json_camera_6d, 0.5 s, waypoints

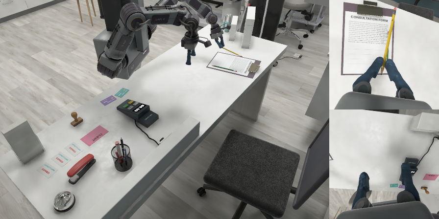R 127 -249 1232, 4 74 67, -34 64 -69, 72. L 368 -413 1649, 43 84 33, -64 54 -55, 5. Base. Camera 962, -4 -74 -67
{"right": {"position": [0.127, -0.249, 1.232], "rotation": [0.940, 0.196, -0.278, -0.337, 0.642, -0.688], "gripper": 0.072}, "left": {"position": [0.368, -0.413, 1.649], "rotation": [0.643, -0.025, -0.766, -0.637, 0.538, -0.552], "gripper": 0.005}, "base": [0.000, 0.000, 0.000]}

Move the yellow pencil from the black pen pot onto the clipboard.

{"right": {"position": [0.127, -0.249, 1.232], "rotation": [0.941, 0.196, -0.278, -0.337, 0.642, -0.688], "gripper": 0.072}, "left": {"position": [0.384, -0.347, 1.733], "rotation": [0.688, -0.198, -0.699, -0.475, 0.605, -0.639], "gripper": 0.000}, "base": [0.000, 0.000, 0.000]}
